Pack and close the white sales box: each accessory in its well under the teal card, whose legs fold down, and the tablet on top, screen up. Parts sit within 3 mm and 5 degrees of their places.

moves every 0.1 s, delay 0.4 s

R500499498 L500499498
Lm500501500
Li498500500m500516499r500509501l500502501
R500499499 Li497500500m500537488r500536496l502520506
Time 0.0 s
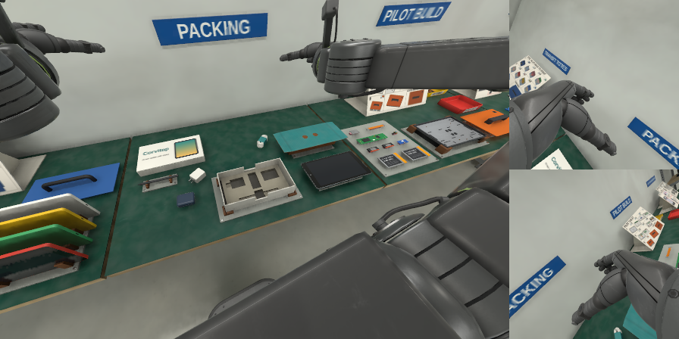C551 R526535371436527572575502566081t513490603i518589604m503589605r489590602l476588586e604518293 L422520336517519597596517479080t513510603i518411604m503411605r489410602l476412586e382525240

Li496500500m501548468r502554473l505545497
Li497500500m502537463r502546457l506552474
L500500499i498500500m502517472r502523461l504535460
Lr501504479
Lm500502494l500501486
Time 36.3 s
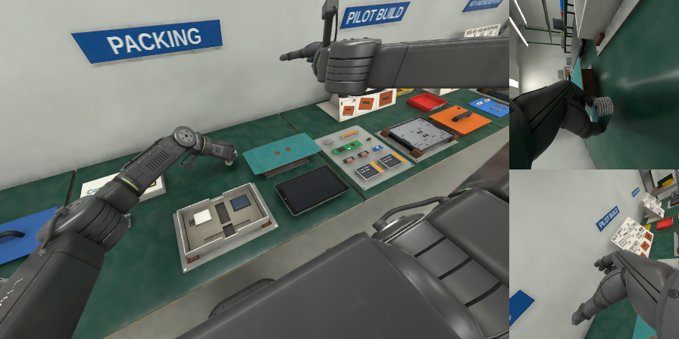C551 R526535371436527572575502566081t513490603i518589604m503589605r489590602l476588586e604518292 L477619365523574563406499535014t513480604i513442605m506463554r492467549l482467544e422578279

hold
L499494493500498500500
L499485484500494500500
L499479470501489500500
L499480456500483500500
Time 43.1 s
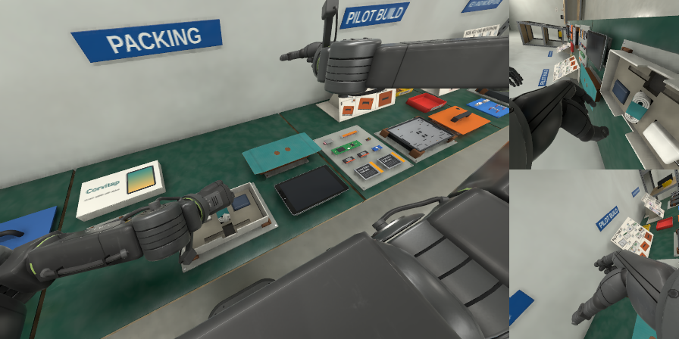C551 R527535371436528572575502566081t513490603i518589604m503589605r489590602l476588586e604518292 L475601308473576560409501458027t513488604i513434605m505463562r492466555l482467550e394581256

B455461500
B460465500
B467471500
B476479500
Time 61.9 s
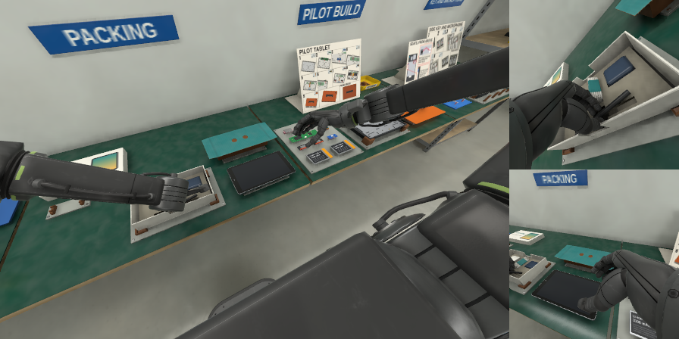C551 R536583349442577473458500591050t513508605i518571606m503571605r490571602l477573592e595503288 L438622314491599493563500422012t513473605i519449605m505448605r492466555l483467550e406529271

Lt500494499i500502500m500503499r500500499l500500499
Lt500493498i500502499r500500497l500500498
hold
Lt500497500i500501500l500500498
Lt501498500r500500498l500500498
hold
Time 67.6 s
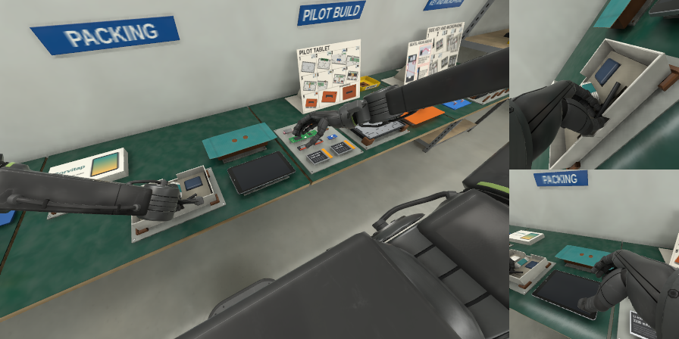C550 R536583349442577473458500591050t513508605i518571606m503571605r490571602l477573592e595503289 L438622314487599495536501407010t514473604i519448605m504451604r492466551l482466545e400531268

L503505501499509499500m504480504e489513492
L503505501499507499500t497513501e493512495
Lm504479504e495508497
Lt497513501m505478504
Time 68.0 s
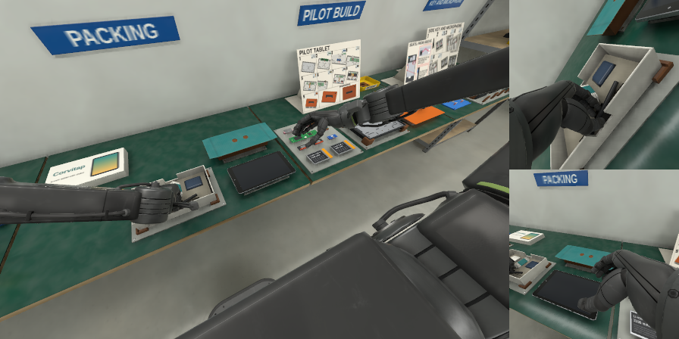C550 R536583349442577473458500591050t513508605i518571606m503571605r490571602l477573592e595503289 L438622314486599497524501403011t513473604i519448605m504451604r492466551l482466545e394535264

Lm505477505
Lt498513502
L502505501499502500500m505477504
Lt502514502m505478503
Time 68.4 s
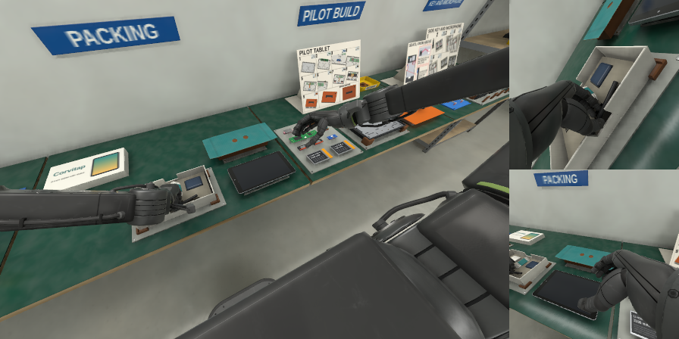C550 R536583349442577473458500591050t513508605i518571606m503571605r490571602l477573592e596503290 L438622315486599499518501402011t512474604i519448605m504452604r492466551l482466545e391538262

Lt505513502m502480502
Lt507513502m501481502
L498503500t508513502i500499500m499482502
L498502500t509513501m499483502
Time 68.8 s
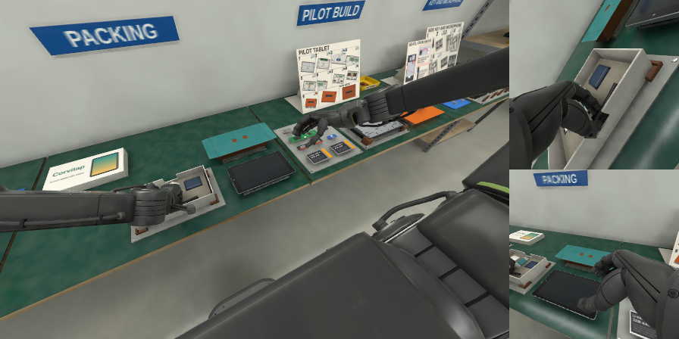C550 R536583349442577473458500591050t513508605i518571606m503571605r490571602l477573592e595503289 L438622314486599499516501401014t507475604i519448605m507447606r492466551l482466545e390539261

L498498500t510513501m498483502
L498489500t511513501m498484502
L498478500t511513502m498484503
L498467500t510513502m498485503
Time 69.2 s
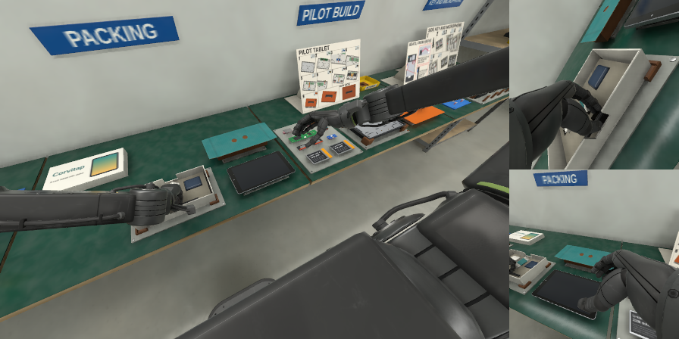C550 R536583349442577473458500591050t513508605i518571606m503571605r490571602l477573592e595503289 L438622314486599499515501401015t507475604i519448605m508446606r492466551l482466545e391538261

L499460499t509513502e499472488
L500460498t503507501m498496501l500500501e500472488
L501464498t495493499m500511498r500500502l500501502e501475489
L500475499t493489499m500514497r500501502l500501503e500484492
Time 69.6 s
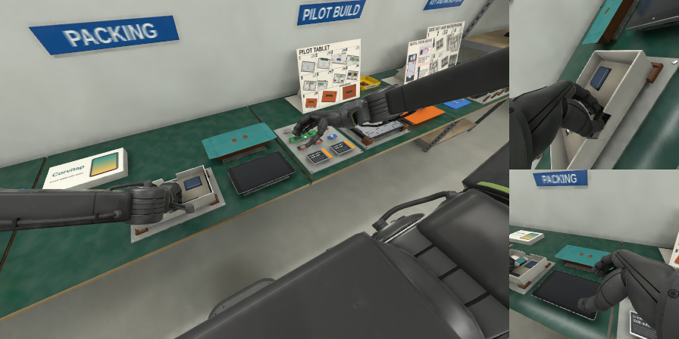C551 R536583349442577473458501591050t513508605i518571606m503571605r490571602l477573592e595503289 L438619314486599499515501401016t512475604i519447605m506445605r492466551l482466545e390537260

Li501500500r500501502l500501503e501491496
L499495499t497494499r500500502
Lr500500502
Ll501500501
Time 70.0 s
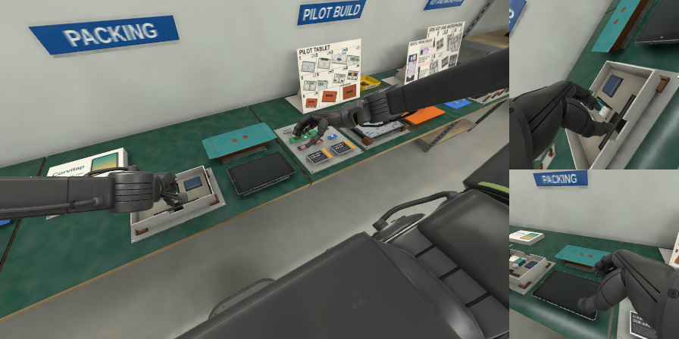C551 R536583349442577473458500591050t513508605i518571606m503571605r490571602l477573592e595503288 L438607314486599498515501401030t518485606i519447605m504436608r492466551l482466546e390528256

hold
Lt500501500i500498501
Lt500508501i499490502m500505497
Lt500520502i497478502m499515482
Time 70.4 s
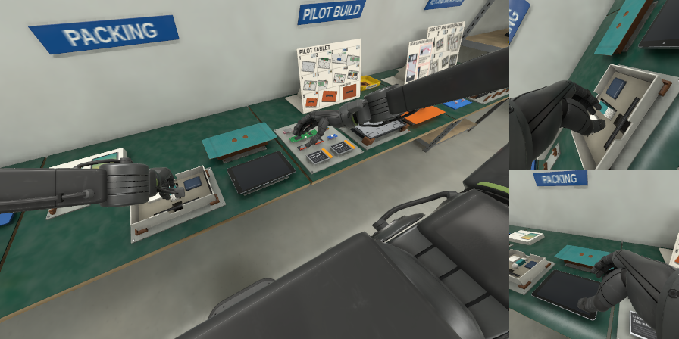C551 R536583349442577473458500591050t513508605i518571606m503571605r490571602l477573592e595503288 L438603314486599498515500401015t513474604i520447605m505446605r492467555l482467549e390526254

Lt500530500i495470499m500516469
Lt500529498i495473497m499510466
Lm500503475
Li496493498
Lm501501494
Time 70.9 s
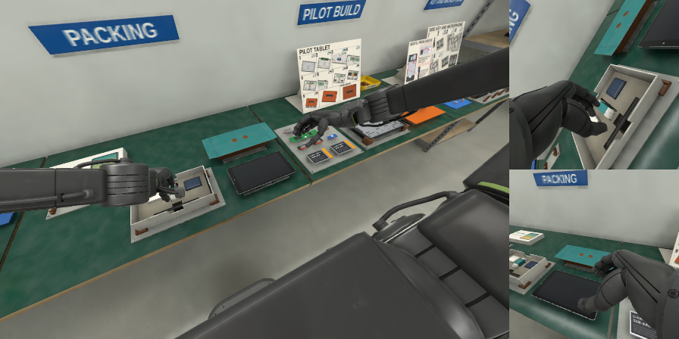C551 R536583349442577473458500591050t513508605i518571606m503571605r490571602l477573592e595503288 L438603314486599498515500401028t512486606i519433608m506457595r492467555l482467550e390526254

hold
L499499500500502501500t500492501i499504501
L497499504501506503500t500489501i500510501
L495499507503512505500t500487501i500511501
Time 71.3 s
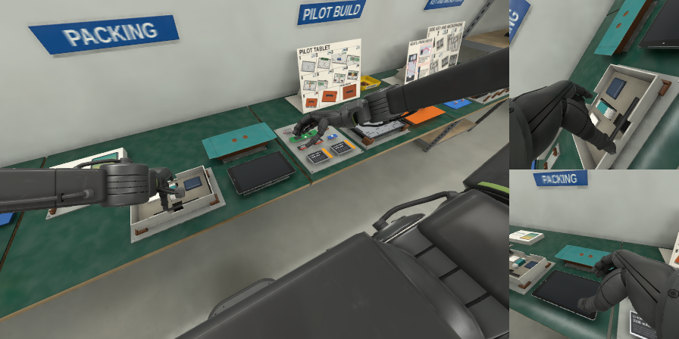C551 R536583349442577473458500591050t513508605i518571606m503571605r490571602l477573592e595503288 L438603314486599498515500401060t512510604i514411604m504463564r492467555l482467550e390526254

L494500508504517507500t500488500i500512500
L494500508505520509500t500489500i500512500
L494501508505522510500t500488500i500513500
L495501508506522510500t500495500i500504500e491509493
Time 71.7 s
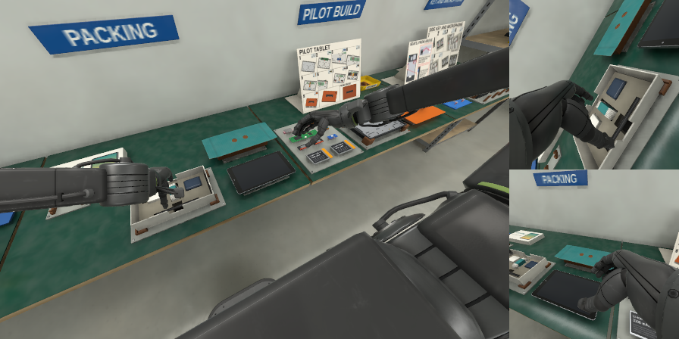C551 R536583349442577473458500591050t513508605i518571606m503571605r490571602l477573592e595503288 L438603315484599499512501401048t513502605i513418605m505464563r492467555l482467550e390525254

L494502507506522510500t501484498i501514499m500500498r500499499l500499499e490512492
L494502507506522510500t500499500i500503500m500499500r500500501l500500501e491511492
L494503506505522510500t500501500i500502500e490513491
L495504506505522510500t500504500m500500501l500500501e489515490
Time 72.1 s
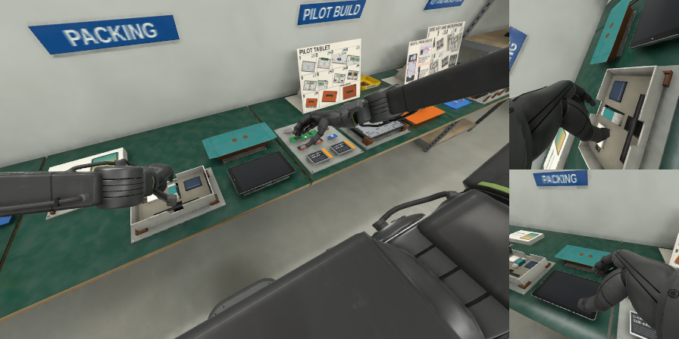C551 R536583349442577473458500591050t513508605i518571606m503571605r490571602l477573592e595503288 L436603318476597508489506401027t513488605i513433605m505464563r492467555l482467550e389526253

L495504506506522510500t500501500i500499500
L494506506506522510500
L494507506506522510500e492511491
L495508505505522510500e492512491
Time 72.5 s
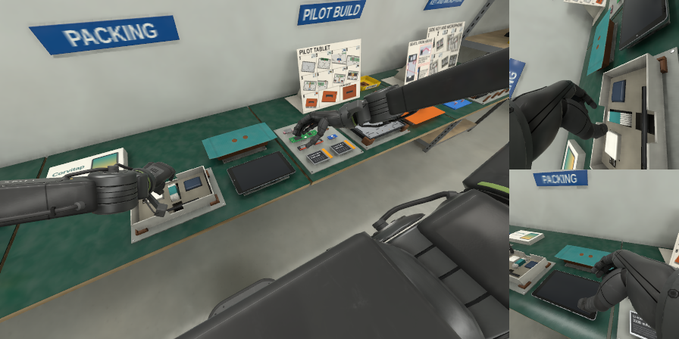C551 R536583349442577473458500591050t513508605i518571606m503571605r490571602l477573592e595503288 L434605322469593521464509407022t513485604i513437605m505463562r492467556l482467550e386530250

L496509504505522510500
L496510503505522510500
L497510502505522509500
L497511500505522509500
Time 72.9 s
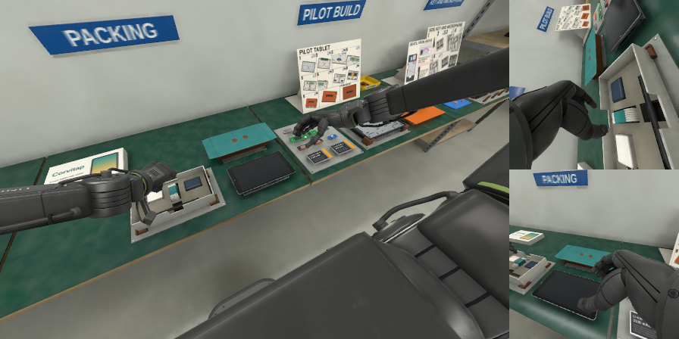C551 R536583349442577473458500591050t513508605i518571606m503571605r490571602l477573592e595503288 L432606324465587535442509419021t513484604i513437605m505464562r492467556l482467550e383533248

L498512500505522509500
L498514499505519508500
L499517499504515506500
L499517499502509504500
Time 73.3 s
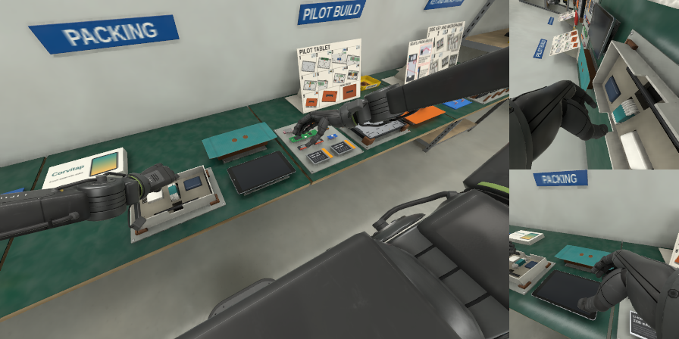C551 R536583349442577473458500591050t513508605i518571606m503571605r490571602l477573592e595503288 L431609326467581548423506437021t513484604i513437605m505464562r492467556l482467550e382536246

L499512498
hold
hold
L500500499
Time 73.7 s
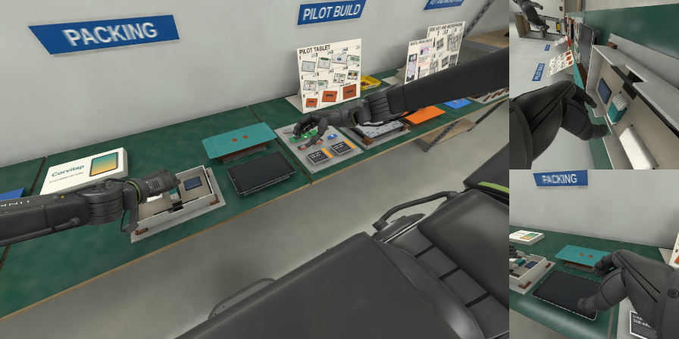C551 R536583349442577473458500591050t513508605i518571606m503571605r490571602l477573592e595503288 L431614327471575559411501454021t513484604i513437605m505464562r492467556l482467550e381539245

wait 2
L501505499501500500500
L502511499501500501500
L502515499
L502515499
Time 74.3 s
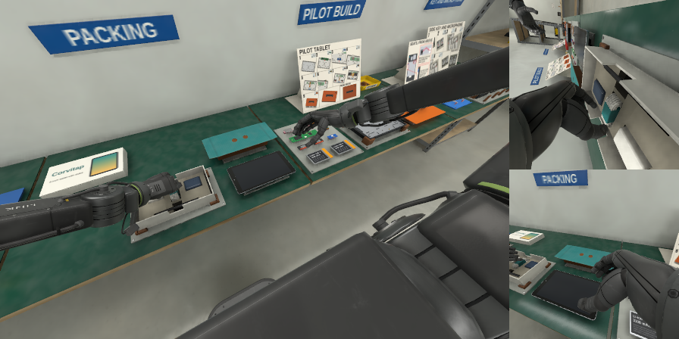C551 R536583349442577473458500591050t513508605i518571606m503571605r490571602l477573592e595503288 L431616327471575559410500456021t513484604i513437605m505464562r492467556l482467550e380541245

L501511499501500500500
L500506499
hold
Lt500498500i500502500
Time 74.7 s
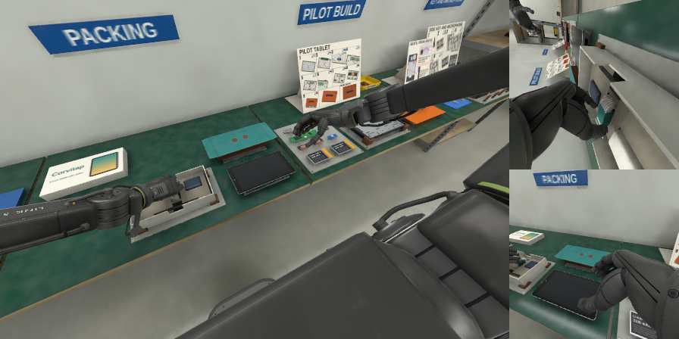C551 R536583349442577473458500591050t513508605i518571606m503571605r490571602l477573592e595503288 L431619327471574560410500456021t513484604i513437605m505464562r492467556l482467550e380544245

Lt500492500i500507500
Lt500494500
Lt501494499m500500499r500499499l500500499
Lt501493499i501507499m500500497r500500497l500500498
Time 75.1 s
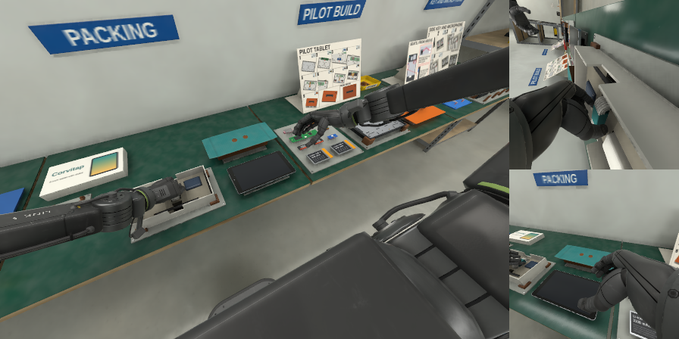C551 R536583349442577473458500591050t513508605i518571606m503571605r490571602l477573592e595503288 L431622327471574561410500456021t512484604i513437605m505464562r492467556l482467550e380547245

Lt501493499
Lm500500497l501500498
Li501506499m500500497r500500498l501500498
Lt501494499r500500498
L500496499t501492498i501508498m500500497r500500498l500500498
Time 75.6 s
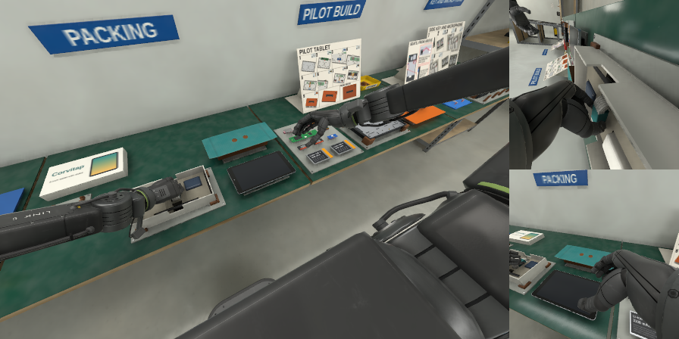C551 R536583349442577473458500591050t513508605i518571606m503571605r490571602l477573592e595503288 L431622327471574561410500456012t512478604i513443605m505464561r492466555l482467550e380548245

L500492499t501491498i501510498r500500498l500500498
L500487499t501493498i501508498m500500497r500500498
L500484499t500494499i500506499m500499498l500499498
L500480499r499499499
L500478499
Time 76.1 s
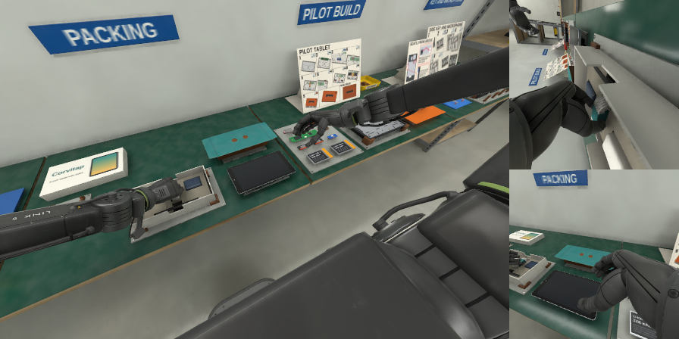C551 R536583349442577473458500591050t513508605i518571606m503571605r490571602l477573592e595503288 L431621327471574561410500456010t513476604i513444605m506464557r492467551l483467547e380548245

L500482499i501507498
hold
Lm500500501r500499499
hold
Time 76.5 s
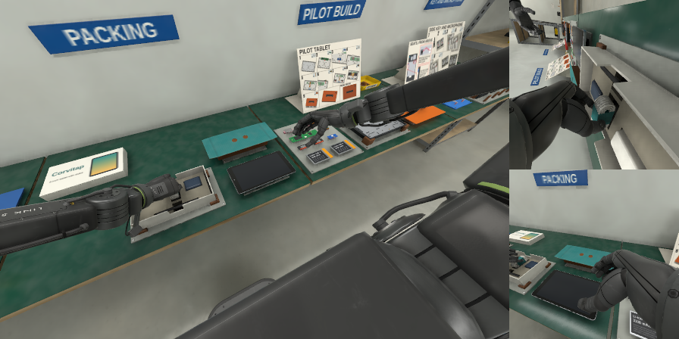C551 R536583349442577473458500591050t513508605i518571606m503571605r490571602l477573592e595503288 L431617327471574561410500456010t513476604i512444606m506463554r492467550l482466544e380543245

hold
L490491495499500503500
L478483490498501506500
L465480484495503512500
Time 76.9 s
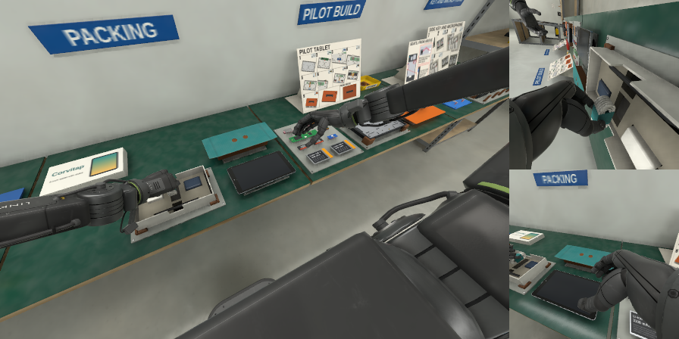C551 R536583349442577473458500591050t513508605i518571606m503571605r490571602l477573592e595503288 L431613327471574561410500456011t512477605i513444605m506463554r491466549l482466544e380540244

L455482480493503517500t501493498e508449483
L449485479492504520500t501491498i502508498m500500499e503464478
L447489478491504522500t501490497i502510497r500499499l500499499e496482471
L446492477491504522500t501488497i502511497e492496469
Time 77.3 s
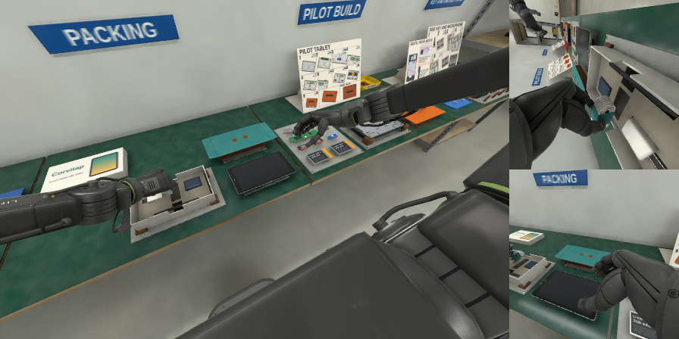C551 R536583349442577473458501591050t513508605i518571606m503571605r490571602l477573592e595503288 L428610325468574560410496457010t512477605i513444605m506463555r492465549l482466544e380536243

L446495476490505522500t501487496i501513496m500499499e491503470
L446497476490505522500t501486496i501514496r500499499e490507470
L446500477490505522500e490512473
L445503478490505522500e489520473
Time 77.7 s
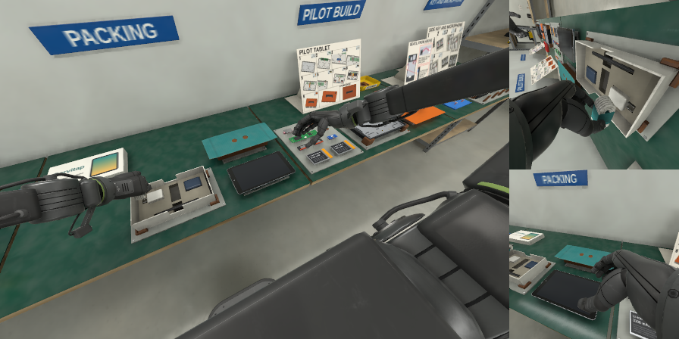C551 R536583349442577473458500591050t513508605i518571606m503571605r490571602l477573592e595503288 L411605319455570556411473462010t513476604i513444605m506463554r492465548l482465544e381524235

L446507479491505522500e489526475
L452516482491504522500e490529483
L461524487492504520500e493529496
L478531493494502516500e495529507
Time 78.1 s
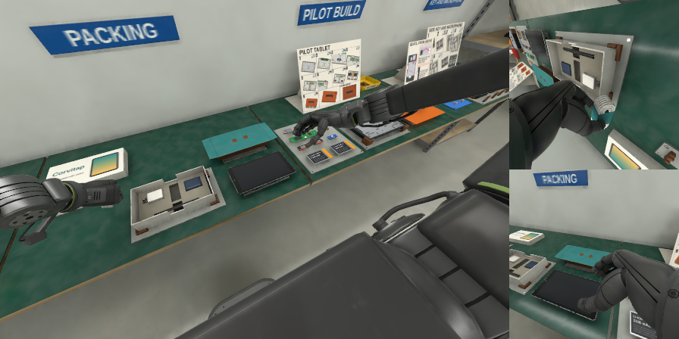C550 R536583349442577473458500591050t513508605i518571606m503571605r490571602l477573592e595503288 L393605312442563552419450471010t513476604i512444605m506462553r492464547l482465543e378526225

L492533498496502511500e497527513
L500533500e498526513
L502529500499500503500e498524508
L502520499
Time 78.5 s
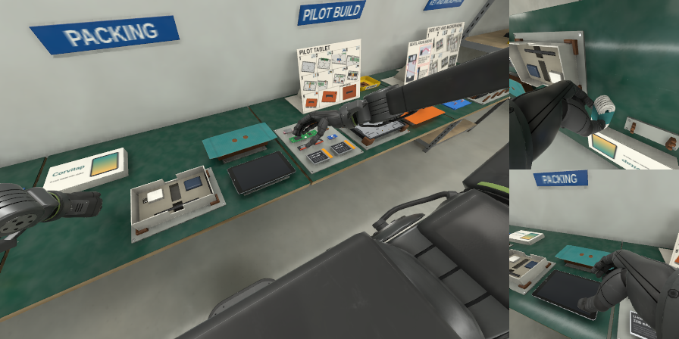C550 R536583349442577473458500591050t513508605i518571606m503571605r490571602l477573592e596503289 L378610307432553551431430480010t513476604i512444605m506462553r492464547l482465543e375535219

hold
Lt500490497i502509497m500500499
Lt500494499i501505499
Lm500501501r500500501
